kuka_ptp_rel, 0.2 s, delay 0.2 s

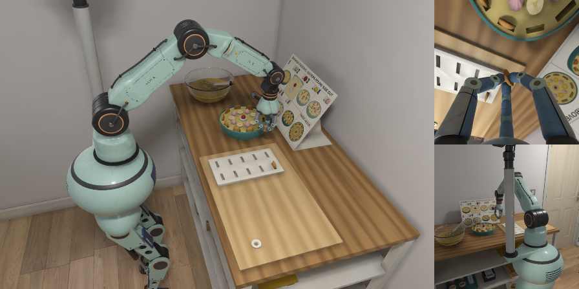R joints -1 43 78 1 55 8, 597 18 118, 0 1 -100, 99 -11 0, 8, tips 0 -12 146, 12 6 147, -9 5 146. Torso joints 320. Base. Camera 104 -980 921, 21 74 -63, 96 -27 0

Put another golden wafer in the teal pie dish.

PTP_REL {A1 -2.08, A2 1.36, A3 -2.68, A4 -0.11, A5 1.38, A6 -14.84}
GRIP(0.0)
